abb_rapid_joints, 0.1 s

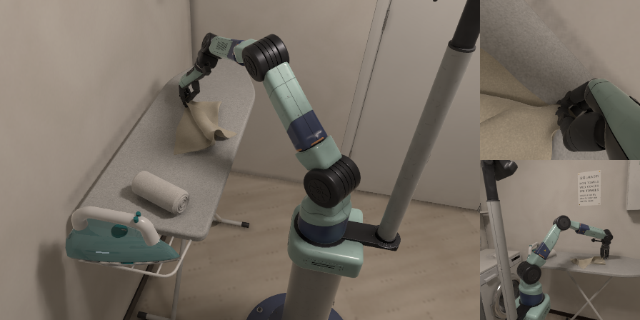R joints 32 46 -21 66 46 61 -77, 546 -400 902, -14 -3 -99, 97 20 -14, 0, tips 21 66 108, 23 72 128, 4 58 126, -13 57 122, -27 58 109. Camera 115 879 1762, 14 -75 -65, -98 -21 3
MoveAbsJ [32.3,45.7,-21.2,65.9,45.8,61.3,-76.9], vmax, fine, tool0;
g_MoveTo 0.0;
Set_thumb [20.9,65.7,108.4];
Set_index [23.1,72.0,128.5];
Set_middle [4.0,57.7,126.3];
Set_ring [-12.8,56.6,121.6];
Set_little [-27.5,58.3,109.5];

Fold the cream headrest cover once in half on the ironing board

MoveAbsJ [32.3,45.7,-21.3,65.8,45.7,61.5,-76.8], vmax, fine, tool0;
g_MoveTo 42.2;
Set_thumb [13.9,0.7,123.4];
Set_index [20.1,75.0,124.5];
Set_middle [4.0,74.7,124.3];
Set_ring [-12.8,75.6,121.6];
Set_little [-27.5,75.3,109.4];
